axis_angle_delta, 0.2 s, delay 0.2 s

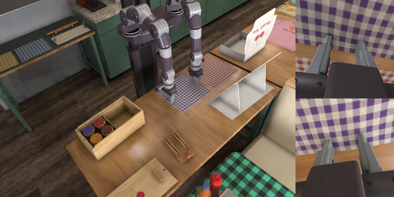R 432 -204 16, 0 0 -100, 100 3 0, 43. L 424 45 14, 0 0 -100, -100 -3 0, 44. Base. Camera 1231 -856 1092, -60 36 -71, 60 79 -10

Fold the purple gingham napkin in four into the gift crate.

right position: 0.0 0.0 -0.4; rotation: 0.06 -0.96 0.26 0.1
left position: 0.0 0.0 -0.4; rotation: 0.04 -1.00 -0.07 0.1; gripper: 4.1
base: 0.0 0.0 0.0
